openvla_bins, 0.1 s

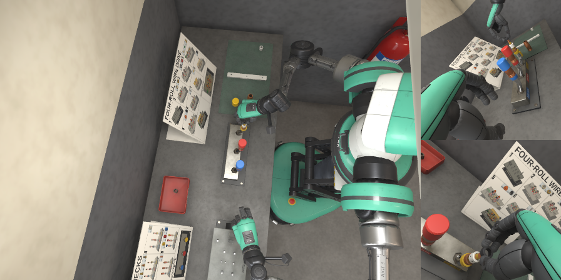R 142 -78 1146, 5 28 96, -99 -12 9, 11, tips 15 33 124, 23 58 125, 5 59 125, -10 43 56, -22 41 51. L 129 290 1028, -5 -11 99, 22 97 12, 37, tips 15 -21 124, 24 -73 125, 6 -73 125, -10 -41 66, -21 -40 59. Base. Camera 1281, -5 -29 -96

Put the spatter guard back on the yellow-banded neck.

128 129 129 128 128 128 0 128 128 128 128 128 128 128 128 128 128 128 128 128 128 128 128 128 128 128 128 128 99 128 128 128 128 128 128 128 128 128 128 128 128 128 128 128 128 128 128
